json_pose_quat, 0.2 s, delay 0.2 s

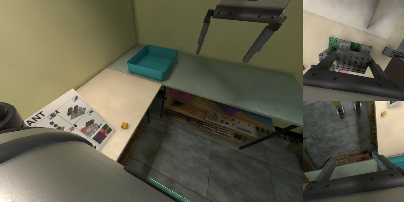R 444 -24 1219, 0 0 -100, 0 100 0, 110. L -51 619 846, 0 0 -100, -100 -2 0, 94. Base. Head 25 50. Camera 110 32 1345, 58 27 -77, 42 -91 0
{"right": {"position": [0.444, -0.024, 1.219], "rotation": [0.000, 0.000, -1.000, 0.000], "gripper": 0.110}, "left": {"position": [-0.051, 0.619, 0.846], "rotation": [0.001, -0.714, 0.700, -0.002], "gripper": 0.094}, "base": [0.000, 0.000, 0.000], "head": [0.438, 0.873]}

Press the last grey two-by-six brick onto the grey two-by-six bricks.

{"left": {"position": [-0.051, 0.618, 0.832], "rotation": [0.002, -0.714, 0.700, 0.002], "gripper": 0.084}}
